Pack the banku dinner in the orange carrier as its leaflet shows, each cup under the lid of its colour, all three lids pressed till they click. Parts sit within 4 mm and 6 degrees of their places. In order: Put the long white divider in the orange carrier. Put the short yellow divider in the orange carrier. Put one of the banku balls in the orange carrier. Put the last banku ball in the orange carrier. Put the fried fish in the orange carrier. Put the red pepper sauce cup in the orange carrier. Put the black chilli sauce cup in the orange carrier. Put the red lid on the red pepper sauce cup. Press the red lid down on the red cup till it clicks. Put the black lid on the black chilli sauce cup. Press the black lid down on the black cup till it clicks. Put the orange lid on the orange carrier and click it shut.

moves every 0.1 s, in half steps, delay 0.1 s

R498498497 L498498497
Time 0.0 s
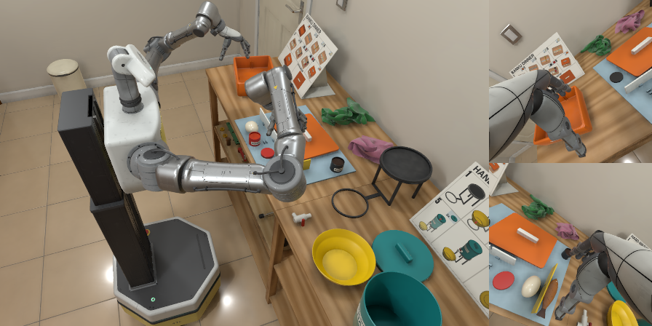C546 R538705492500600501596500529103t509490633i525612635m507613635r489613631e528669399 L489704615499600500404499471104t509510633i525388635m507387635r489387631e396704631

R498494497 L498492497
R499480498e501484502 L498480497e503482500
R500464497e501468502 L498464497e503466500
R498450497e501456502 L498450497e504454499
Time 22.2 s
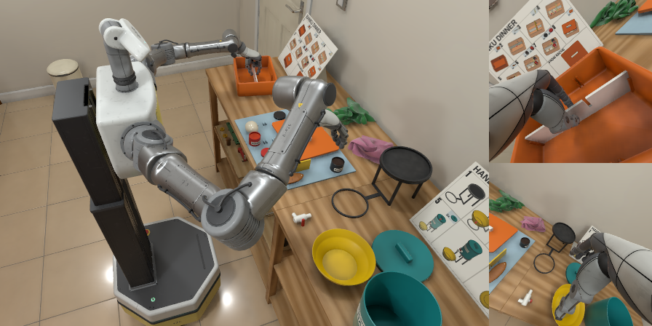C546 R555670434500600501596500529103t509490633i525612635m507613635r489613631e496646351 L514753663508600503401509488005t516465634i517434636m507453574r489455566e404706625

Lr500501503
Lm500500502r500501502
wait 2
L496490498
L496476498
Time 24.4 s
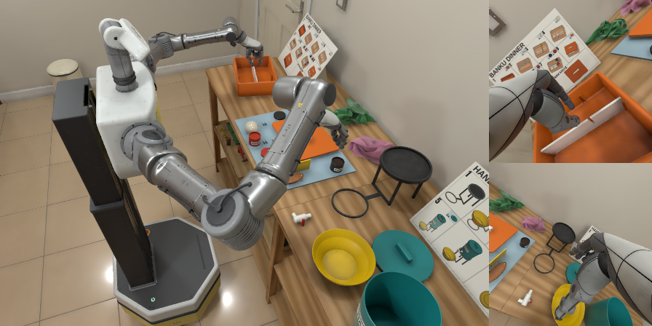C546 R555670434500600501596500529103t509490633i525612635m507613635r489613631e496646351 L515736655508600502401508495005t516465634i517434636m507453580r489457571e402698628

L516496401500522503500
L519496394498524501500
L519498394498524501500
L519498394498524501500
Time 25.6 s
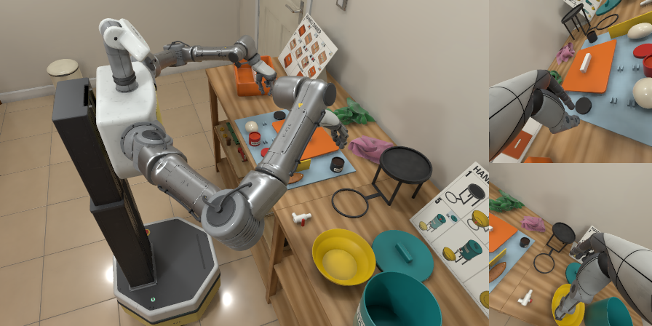C546 R555670434500600501596500529103t509490633i525612635m507613635r489613631e496646351 L526736589504600499410504544005t516465634i517434636m507453580r489457571e420706623

L516498394500524500500
L517498392500524500500
L520498393498524501500
L521498394498524501500
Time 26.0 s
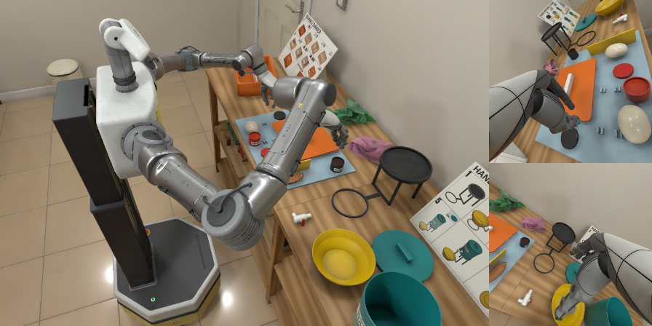C546 R555670434500600501596500529103t509490633i525612635m507613635r489613631e496646351 L531735565503600499419503559005t516465634i517434636m507453580r489457571e433710618

L521498394500524500500
L520498396501524502500
L517496395501524502500
L517494395500522500500
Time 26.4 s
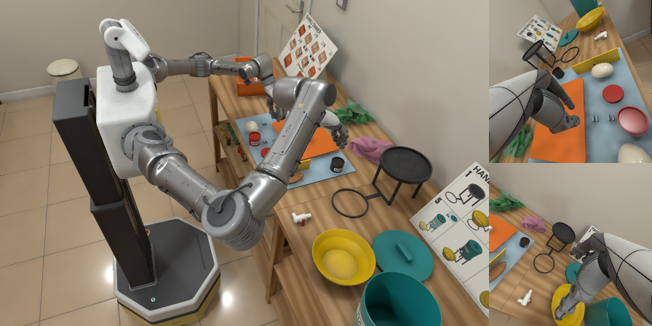C546 R555670434500600501596500529103t509490633i525612635m507613635r489613631e496646351 L535736542501600499432501573005t516465634i517434636m507453580r489457571e450712609

L519494394500522500500
L519494394500524500500
L518496397500524500500
L518498397500524500500
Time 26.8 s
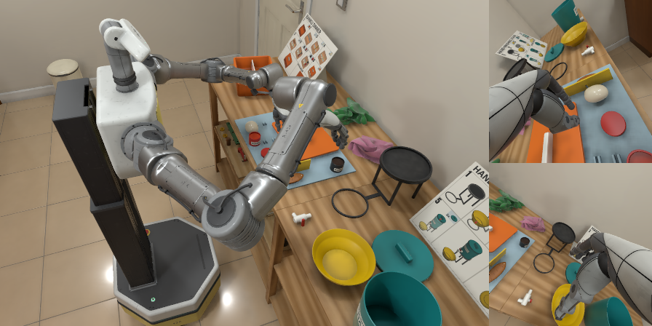C546 R555670434500600501596500529103t509490633i525612635m507613635r489613631e496646351 L540735519500600500445500584005t516465634i517434636m507453580r489457571e465711596

L517500395500524500500
L513508400500522500500
L512520412499518498500
L506528442499512498500
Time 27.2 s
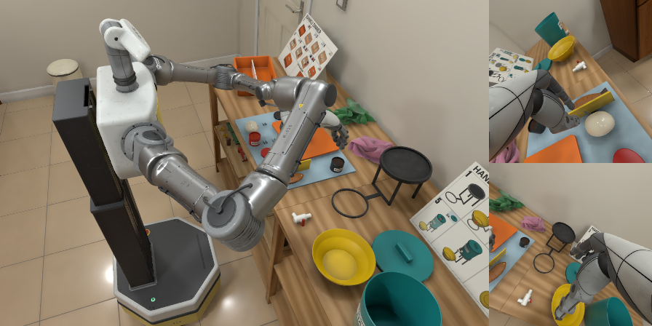C546 R555670434500600501596500529103t509490633i525612635m507613635r489613631e496646351 L544736497499600501461499592005t516465634i517434636m507453580r489457571e478709580

L500530474499506498500
L498520494
hold
hold
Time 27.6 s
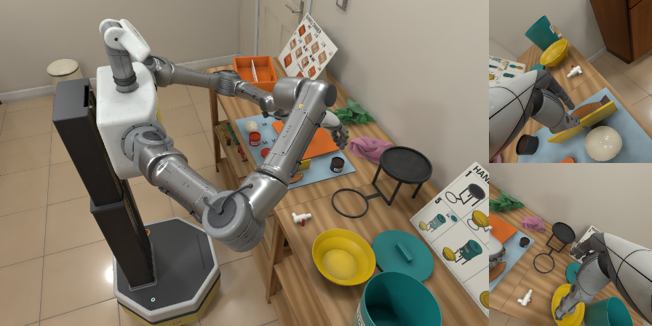C546 R555670434500600501596500529103t509490633i525612635m507613635r489613631e496646351 L545742488499600501467499594005t516465634i517434636m507453580r489457571e481711574

hold
hold
hold
L497498505
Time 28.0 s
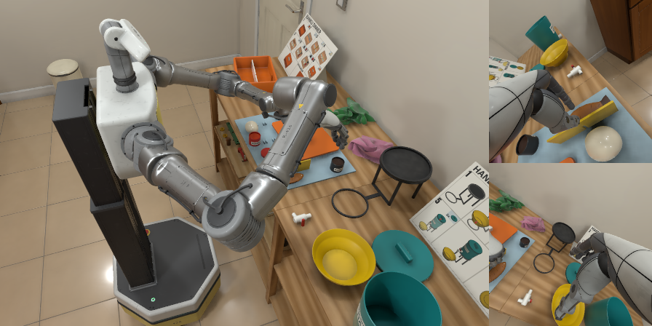C546 R555670434500600501596500529103t509490633i525612635m507613635r489613631e496646351 L545742488500600501467499594005t516465634i517434636m507453580r489457571e481712574

hold
L495498504
hold
hold
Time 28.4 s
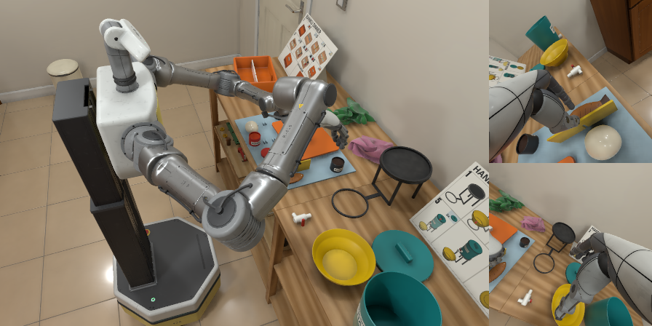C546 R555670434500600501596500529103t509490633i525612635m507613635r489613631e496646351 L545742489500600501467499594005t516465634i517434636m507453580r489457571e480712574

hold
L497514502
L498532504
L498540504
L497538502
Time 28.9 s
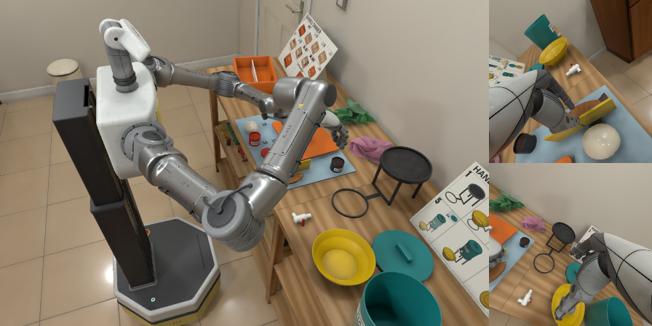C546 R555670434500600501596500529103t509490633i525612635m507613635r489613631e496646351 L545745489500600501467499594005t516465634i517434636m507453580r489457571e479713574

L497532502
L494526502
L494514502
hold
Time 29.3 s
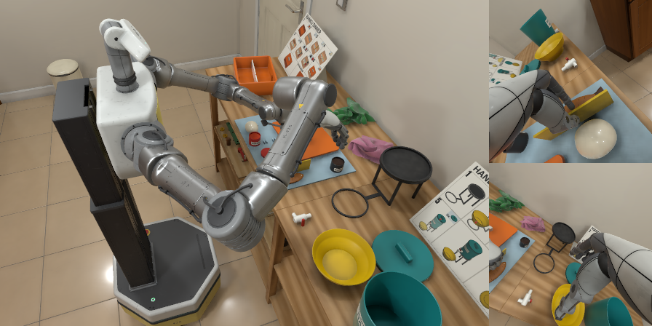C546 R555670434500600501596500529103t509490633i525612635m507613635r489613631e496646351 L545753489500600501467499594005t516465634i517434636m507453580r489457571e477717574

hold
L499498498500502500500t500498500i500502500
L500498497t501495500i500505500
Lt501495500i500506500
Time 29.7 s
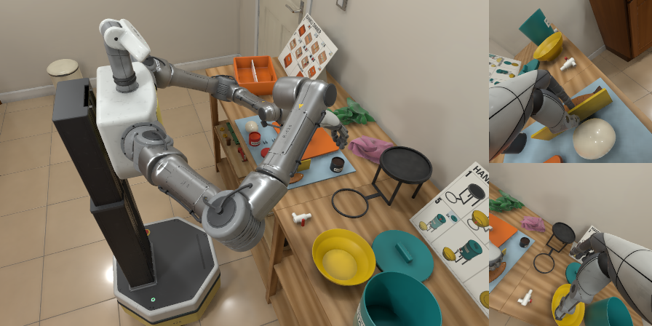C546 R555670434500600501596500529103t509490633i525612635m507613635r489613631e496646351 L545753489500600501467499595004t516464634i517435636m507453580r489457571e477718574

L498498501t501495500i501506500
Lt501495500i501506500
Lt501495500i501505500
Lt500497499i500505498
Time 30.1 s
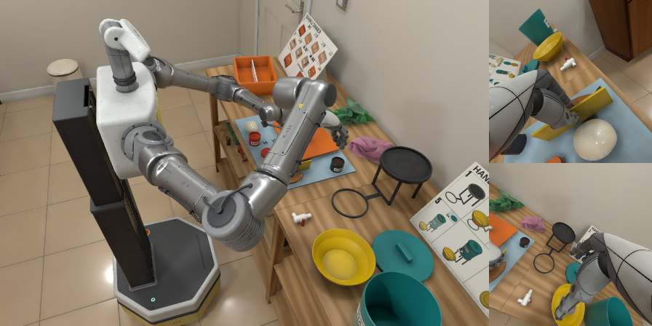C546 R555670434500600501596500529103t509490633i525612635m507613635r489613631e496646351 L545753489500600501468499595000t517459635i518441637m507453580r489457571e478717573

L498498501t501492497i502510496m500500498r500499498
Lt501486494i502514494m500500496r500500497
L497496502t501486495r500500497
L497496502t501486495i502514495m500500497r500500497
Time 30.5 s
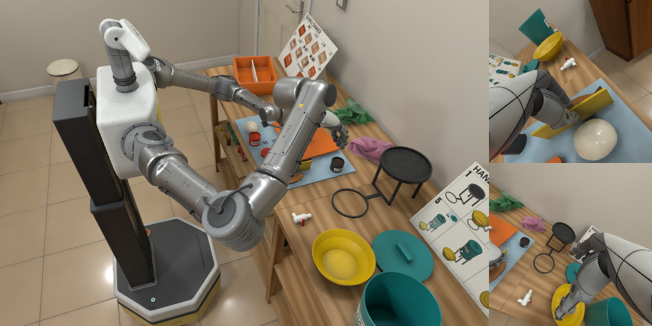C546 R555670434500600501596500529103t509490633i525612635m507613635r489613631e496646351 L545753489500600501468499595000t517458634i518442636m507453577r489456569e478717573

L498494501t501486495m500500497r500500497
L497480500t501486495m500500497r500500497
L496462501t501486495m500500497r500499497
L497438502t501486495m500500497r500499497
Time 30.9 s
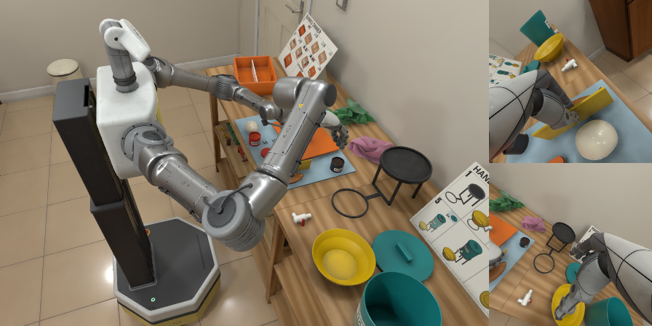C546 R555670434500600501596500529103t509490633i525612635m507613635r489613631e496646351 L545751489500600501468499595000t517458634i518442636m507453573r489456565e478716574

L497418502t501486495m500500497r500499497
L496406508500496500500t501486495m500500497r500499497
L494410518500490500500t501486495m500499498
L491428537500480500500t501486495m500499498r500499499
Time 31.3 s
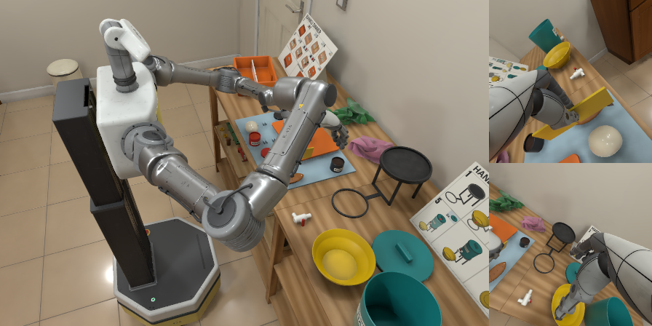C546 R555670434500600501596500529103t509490633i525612635m507613635r489613631e496646351 L545733490500600501465499594000t517458634i518442636m507453569r489455561e481709575

L490452559500470500500t501486495m500499499r500499499
L487476571498464501500t501486495m500499499
L486490577498464501500t501486495
L484496576501464502500t501486495
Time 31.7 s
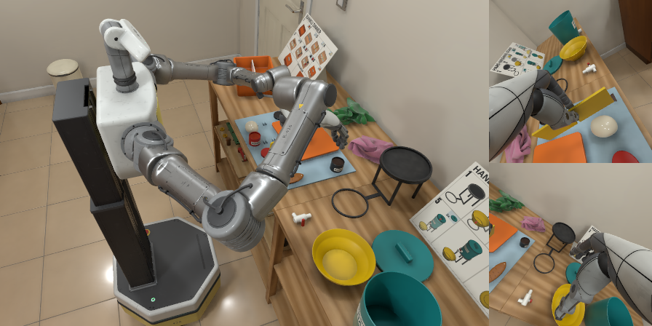C546 R555670434500600501596500529103t509490633i525612635m507613635r489613631e496646351 L543725503500600500445500584000t517458634i518442636m507451568r489454560e478705584

L482498575501462502500t501486495
L485498575498462501500t501486495
L486498577498464501500t501486495e459514535
L488496578501464502500t501486495
